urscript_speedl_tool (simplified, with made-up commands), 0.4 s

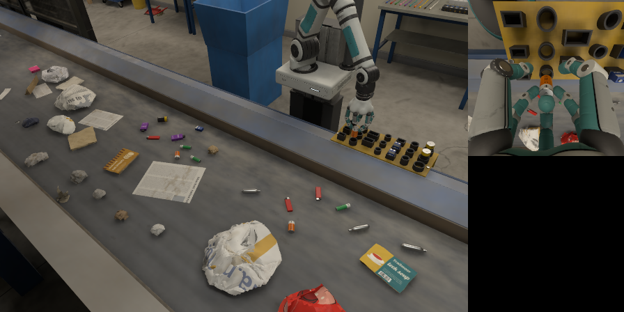R 471 959 1224, -3 100 -4, -7 -4 -100, 43, tips 0 -47 147, 44 -15 147, 13 16 149, 13 -17 93, -19 -7 149. Base. Camera 1189, -6 66 75, 100 8 0

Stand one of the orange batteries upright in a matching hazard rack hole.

speedl(in_tool([0.001, 0.000, 0.025, 0.00, 0.00, 0.00]), a=5)
rq_move(188)
set_thumb([0.000, 0.000, 0.000])
set_index([0.000, 0.000, 0.000])
set_middle([0.000, 0.000, 0.000])
set_ring([0.000, 0.000, 0.000])
set_little([0.000, 0.000, 0.000])
set_base([0.000, 0.000, 0.000])
